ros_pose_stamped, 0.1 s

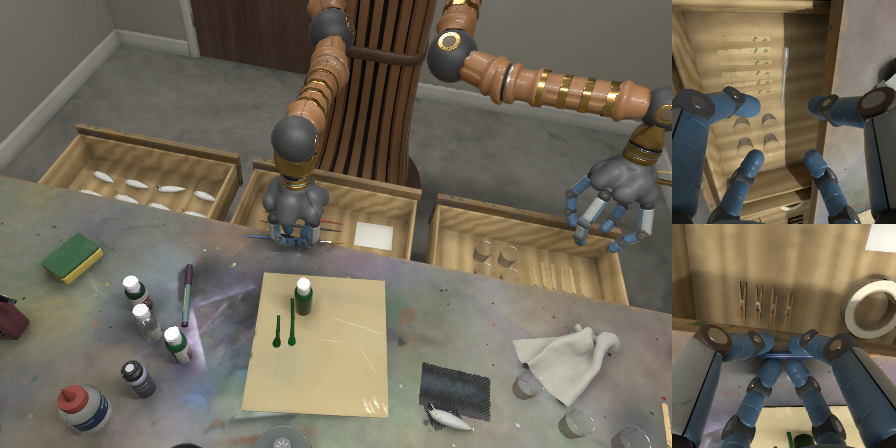R 853 -39 168, 0 1 -100, 60 80 1, 25, tips 0 -29 179, 21 -1 181, 0 16 179, -17 0 179. L 733 588 239, 26 0 -97, 69 70 18, 75, tips 0 47 179, 47 0 178, 0 -47 179, -47 0 179. Camera 1433 115 985, -61 -7 -79, -20 98 6
right_pose: {position: {x: 0.8532, y: -0.0392, z: 0.1678}, orientation: {x: 0.316, y: 0.949, z: 0.005, w: 0.001}}
right_gripper: {position: 0.0250}
right_thumb: {thumb_x: 0.0000, thumb_y: -0.0285, thumb_z: 0.1793}
right_index: {index_x: 0.0211, index_y: -0.0010, index_z: 0.1811}
right_middle: {middle_x: 0.0002, middle_y: 0.0161, middle_z: 0.1787}
right_ring: {ring_x: -0.0170, ring_y: 0.0000, ring_z: 0.1785}
left_pose: {position: {x: 0.7332, y: 0.5877, z: 0.2392}, orientation: {x: 0.386, y: 0.913, z: 0.049, w: 0.121}}
left_gripper: {position: 0.0749}
left_thumb: {thumb_x: 0.0000, thumb_y: 0.0475, thumb_z: 0.1788}
left_index: {index_x: 0.0470, index_y: 0.0001, index_z: 0.1784}
left_middle: {middle_x: 0.0002, middle_y: -0.0470, middle_z: 0.1788}
left_ring: {ring_x: -0.0468, ring_y: -0.0002, ring_z: 0.1787}

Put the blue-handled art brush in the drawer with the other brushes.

right_pose: {position: {x: 0.8531, y: -0.0400, z: 0.1647}, orientation: {x: 0.316, y: 0.949, z: 0.003, w: -0.001}}
right_gripper: {position: 0.0000}
right_thumb: {thumb_x: 0.0000, thumb_y: -0.0123, thumb_z: 0.1713}
right_index: {index_x: 0.0018, index_y: 0.0000, index_z: 0.1663}
right_middle: {middle_x: 0.0002, middle_y: 0.0015, middle_z: 0.1665}
right_ring: {ring_x: -0.0029, ring_y: 0.0000, ring_z: 0.1673}
left_pose: {position: {x: 0.7338, y: 0.5876, z: 0.2391}, orientation: {x: 0.386, y: 0.913, z: 0.049, w: 0.120}}
left_gripper: {position: 0.0747}
left_thumb: {thumb_x: 0.0000, thumb_y: 0.0476, thumb_z: 0.1788}
left_index: {index_x: 0.0471, index_y: 0.0001, index_z: 0.1784}
left_middle: {middle_x: 0.0002, middle_y: -0.0471, middle_z: 0.1787}
left_ring: {ring_x: -0.0469, ring_y: -0.0002, ring_z: 0.1787}
